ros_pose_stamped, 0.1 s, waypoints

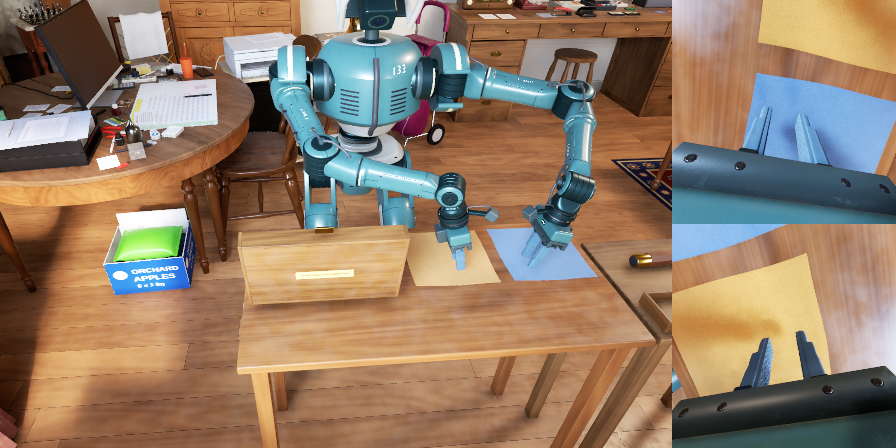R 452 180 794, 0 24 -97, 100 -2 0, 30. L 455 360 793, -1 -24 -97, -100 3 0, 31. Base. Camera 1292 -180 1529, -81 6 -59, 7 100 0
right_pose: {position: {x: 0.4522, y: 0.1800, z: 0.7938}, orientation: {x: -0.710, y: -0.693, z: -0.086, w: 0.085}}
right_gripper: {position: 0.0302}
left_pose: {position: {x: 0.4553, y: 0.3598, z: 0.7935}, orientation: {x: 0.693, y: -0.711, z: 0.085, w: 0.087}}
left_gripper: {position: 0.0309}
base: {forward: 0.0000, left: 0.0000, turn_left: 0.000}

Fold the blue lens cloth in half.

right_pose: {position: {x: 0.4525, y: 0.1805, z: 0.7941}, orientation: {x: -0.710, y: -0.693, z: -0.086, w: 0.085}}
left_pose: {position: {x: 0.4547, y: 0.3596, z: 0.7938}, orientation: {x: 0.693, y: -0.711, z: 0.086, w: 0.086}}
base: {forward: -0.0236, left: 0.0646, turn_left: 0.006}
